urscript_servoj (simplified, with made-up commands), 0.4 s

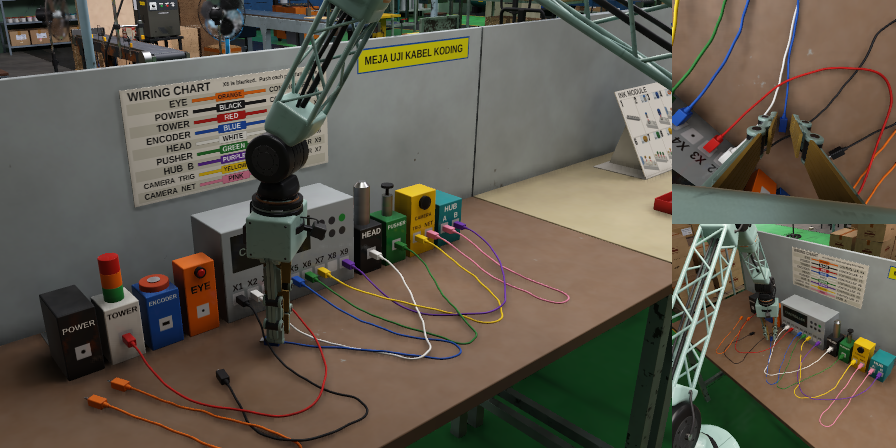R joints 59 53 97 1 28 -10, 461 -719 892, 3 -4 -100, 76 65 0, 27. Torso joints 230. Base. Camera 1041 233 1540, -56 -74 -37, -79 61 -2
servoj([1.0331, 0.9260, 1.6860, 0.0141, 0.4828, -0.1814])
rq_move(216)
set_torso([0.230])
set_base([0.000, 0.000, 0.0000])

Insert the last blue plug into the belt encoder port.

servoj([1.0337, 0.9402, 1.6844, 0.0155, 0.4680, -0.1835])
